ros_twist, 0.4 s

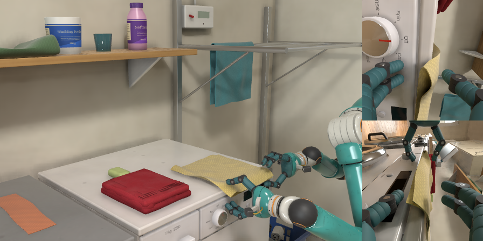R 295 327 848, 17 98 -7, 2 7 100, 54, tips 0 -36 145, 12 35 146, -12 35 146. L 291 529 839, 100 -2 -9, 9 1 100, 55, tips 0 37 145, 12 -35 147, -12 -35 147. Camera -362 1394 1317, 69 -69 -23, -71 -71 0

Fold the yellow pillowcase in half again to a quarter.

right_twist: {linear: {x: -0.002, y: -0.004, z: 0.015}, angular: {x: 0.00, y: 0.00, z: 0.00}}
right_gripper: {position: 0.041}
right_thumb: {thumb_x: 0.000, thumb_y: 0.021, thumb_z: 0.000}
right_index: {index_x: 0.000, index_y: -0.015, index_z: 0.000}
right_middle: {middle_x: 0.000, middle_y: -0.017, middle_z: 0.000}
left_twist: {linear: {x: -0.002, y: 0.001, z: 0.009}, angular: {x: 0.00, y: 0.00, z: 0.00}}
left_gripper: {position: 0.040}
left_thumb: {thumb_x: 0.000, thumb_y: -0.019, thumb_z: 0.000}
left_index: {index_x: 0.000, index_y: 0.021, index_z: 0.000}
left_middle: {middle_x: 0.000, middle_y: 0.020, middle_z: 0.000}
